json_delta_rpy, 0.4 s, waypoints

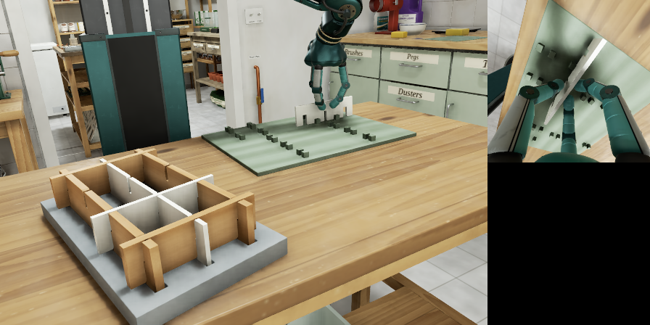R 71 442 56, 0 0 -100, 98 18 0, 19, tips 0 -18 155, 16 9 153, -15 9 153. Base. Camera 976 -11 289, -90 23 -36, 27 96 -6

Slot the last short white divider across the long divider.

{"arm": {"position": {"x": 0.0, "y": 0.0, "z": 0.3}, "grip": 0.09, "thumb": {"thumb_x": 0.0, "thumb_y": 8.2, "thumb_z": -1.8}, "index": {"index_x": -0.5, "index_y": -0.6, "index_z": -0.7}, "middle": {"middle_x": 0.2, "middle_y": -0.4, "middle_z": -0.1}}, "base": {"forward": -0.1, "left": 0.0, "turn_left": 0.0}}
